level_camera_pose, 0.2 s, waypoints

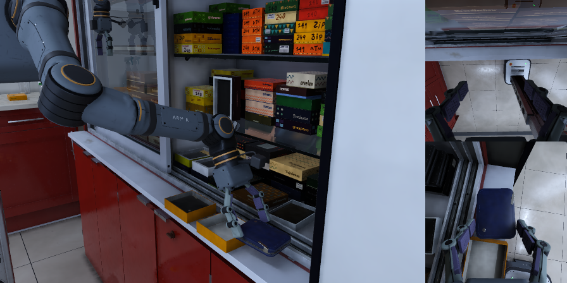R 88 383 693, 35 87 -34, -72 1 -70, 82. L -445 31 1463, 0 100 0, 59 0 -81, 106. Camera 459, 0 26 96, 100 0 0
R522596423535587466428501430082 L389508616500600500559500419106

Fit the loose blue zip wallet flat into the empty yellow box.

R514594436526592470424500435079
